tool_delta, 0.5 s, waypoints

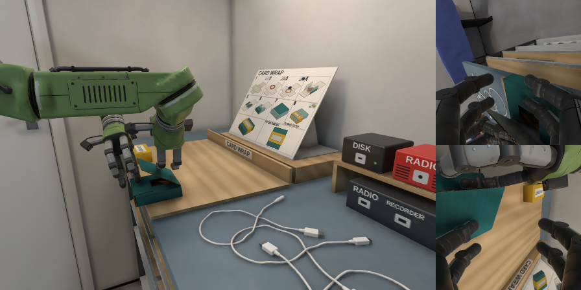R -145 186 654, -29 62 73, -22 -79 58, 78, tips 19 -46 146, 18 48 146, -18 48 146, -18 -48 146. L -228 236 599, 37 63 -68, -5 74 67, 40, tips 19 28 147, 18 -28 147, -18 -28 147, -18 29 147. Base. Camera 308, -1 27 96, 100 3 0

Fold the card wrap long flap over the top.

R501484511500496504503t500497500i500500500m500499500r500499500 L527506505501462544501t500500500i500500500m500500500r500507501 B500500500
